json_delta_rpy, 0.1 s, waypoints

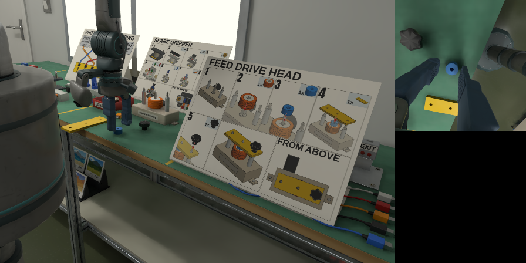R 394 50 28, 0 0 -100, -100 0 0, 44. Base. Camera -149 -643 364, 77 53 -37, 59 -81 6

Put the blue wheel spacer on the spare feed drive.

{"arm": {"position": {"x": 0.5, "y": 0.0, "z": 0.0}, "rotation": {"roll": -0.3, "pitch": 0.1, "yaw": -0.4}}, "base": {"forward": 0.0, "left": -0.1, "turn_left": 0.0}}
